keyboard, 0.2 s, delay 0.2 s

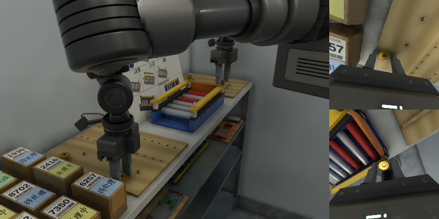R 226 320 1079, 0 100 0, 75 0 66, 38. L -102 403 563, 0 100 0, 36 0 93, 38. Camera 1247, 0 38 92, 100 0 0

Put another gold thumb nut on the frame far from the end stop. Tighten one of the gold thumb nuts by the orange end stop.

R> d1 e19 x28 L> x25
